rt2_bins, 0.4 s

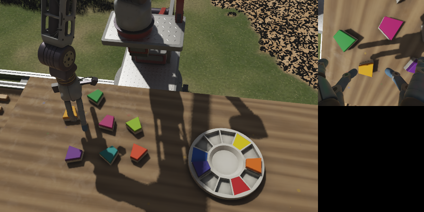R 720 -123 908, 0 1 -100, 94 33 0, 126, tips 18 -98 131, 18 104 128, -18 43 147, -18 -43 147. Camera 1249 227 1716, -57 -7 -82, -12 99 0

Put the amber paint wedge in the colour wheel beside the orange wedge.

0 123 111 117 129 128 111 0 128 128 128 128 128 128 128 128 128 128 128 128
